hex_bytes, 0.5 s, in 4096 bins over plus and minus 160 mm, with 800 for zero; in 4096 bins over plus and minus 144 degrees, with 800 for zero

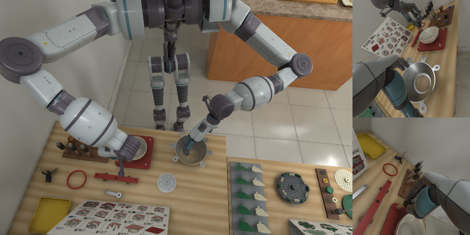R -269 980 345, 5 98 18, -97 0 25, 16, tips 20 40 153, 34 76 154, 9 75 154. L 144 985 427, 11 99 -3, 76 -6 65, 119, tips 22 28 143, 30 -144 144, 6 -144 146. Base. Camera 1113, 3 87 50, 100 -3 0

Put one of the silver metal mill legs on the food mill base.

7F980880C77A801500D4A7E772483281287B81B7FF86D81B800800800800800800000800800800800800800800800800800800800
